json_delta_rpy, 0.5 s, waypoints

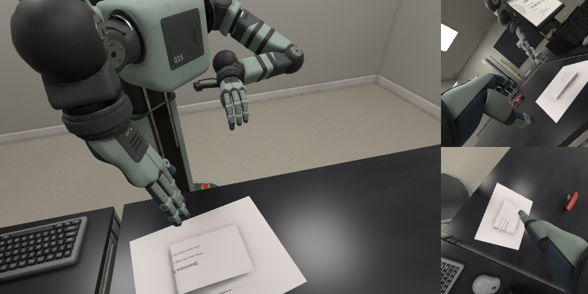R 359 -410 1013, -50 -27 -82, 72 39 -57, 24, tips 47 87 62, 22 118 84, 4 130 84, -14 122 82. L 348 -118 953, 42 -48 -77, -51 57 -64, 64, tips 13 -1 104, 18 -78 105, 3 -78 105, -11 -78 102. Camera 627 -519 1258, -50 62 -60, 82 57 -9

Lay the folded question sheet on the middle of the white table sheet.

{"right": {"position": {"x": -0.1, "y": -0.4, "z": 0.5}, "rotation": {"roll": 0.0, "pitch": 0.1, "yaw": -0.1}, "thumb": {"thumb_x": 1.1, "thumb_y": -0.1, "thumb_z": 0.4}, "index": {"index_x": 0.6, "index_y": 1.6, "index_z": -2.4}, "middle": {"middle_x": 0.0, "middle_y": -0.3, "middle_z": 0.6}, "ring": {"ring_x": 0.0, "ring_y": 0.1, "ring_z": -0.1}}, "left": {"position": {"x": 0.4, "y": 1.8, "z": 1.0}, "rotation": {"roll": 0.1, "pitch": 0.1, "yaw": 0.3}, "grip": 1.00, "thumb": {"thumb_x": 0.0, "thumb_y": 11.0, "thumb_z": -1.0}, "index": {"index_x": 0.0, "index_y": -11.0, "index_z": -1.0}, "middle": {"middle_x": 0.0, "middle_y": -12.0, "middle_z": 0.1}, "ring": {"ring_x": 0.0, "ring_y": -12.4, "ring_z": 0.1}}}
